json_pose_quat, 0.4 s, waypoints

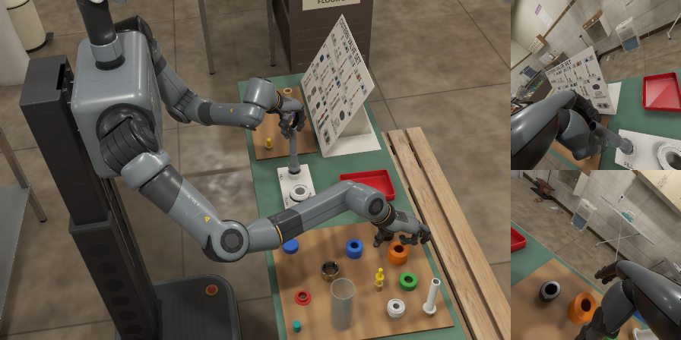R 696 -268 78, 0 0 -100, 100 -1 0, 96, tips 17 -13 122, 29 106 124, 6 107 124, -13 40 67. L 480 94 195, -1 0 -100, -76 -65 0, 27, tips 17 -25 124, 25 -68 125, 6 -68 125, -13 -40 67. Base. Camera 283 -1166 1310, 4 71 -70, 99 -14 -8
{"right": {"position": [0.696, -0.268, 0.078], "rotation": [0.000, -0.711, -0.703, -0.001], "gripper": 0.096, "thumb": [0.017, -0.013, 0.122], "index": [0.029, 0.106, 0.124], "middle": [0.006, 0.107, 0.124], "ring": [-0.013, 0.040, 0.067]}, "left": {"position": [0.480, 0.094, 0.195], "rotation": [0.000, -0.909, 0.417, 0.003], "gripper": 0.027, "thumb": [0.017, -0.025, 0.124], "index": [0.025, -0.068, 0.125], "middle": [0.006, -0.068, 0.125], "ring": [-0.013, -0.040, 0.067]}, "base": [0.000, 0.000, 0.000]}

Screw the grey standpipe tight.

{"left": {"position": [0.481, 0.094, 0.197], "rotation": [-0.001, -0.904, 0.428, 0.000], "gripper": 0.013, "thumb": [0.017, -0.032, 0.124], "index": [0.024, -0.060, 0.125], "middle": [0.006, -0.059, 0.125]}}
